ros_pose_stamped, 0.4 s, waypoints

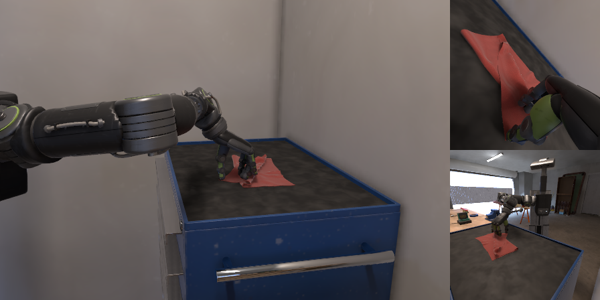R 515 -340 125, 1 -1 -100, 76 -65 1, 37, tips 16 9 114, 25 63 113, 7 62 114, -11 63 111, -28 81 98. Camera -303 -831 428, 81 53 -25, 54 -84 0
pose: {position: {x: 0.5152, y: -0.3402, z: 0.1247}, orientation: {x: 0.907, y: 0.420, z: 0.001, w: 0.005}}
gripper: {position: 0.0372}
thumb: {thumb_x: 0.0158, thumb_y: 0.0086, thumb_z: 0.1139}
index: {index_x: 0.0251, index_y: 0.0626, index_z: 0.1127}
middle: {middle_x: 0.0065, middle_y: 0.0616, middle_z: 0.1139}
ring: {ring_x: -0.0113, ring_y: 0.0633, ring_z: 0.1112}
little: {little_x: -0.0279, little_y: 0.0814, little_z: 0.0976}

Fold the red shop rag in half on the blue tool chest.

pose: {position: {x: 0.5137, y: -0.3393, z: 0.1224}, orientation: {x: 0.908, y: 0.420, z: 0.000, w: 0.003}}
gripper: {position: 0.0226}
thumb: {thumb_x: 0.0143, thumb_y: 0.0245, thumb_z: 0.1138}
index: {index_x: 0.0251, index_y: 0.0633, index_z: 0.1133}
middle: {middle_x: 0.0066, middle_y: 0.0623, middle_z: 0.1143}
ring: {ring_x: -0.0113, ring_y: 0.0635, ring_z: 0.1111}
little: {little_x: -0.0277, little_y: 0.0807, little_z: 0.0979}
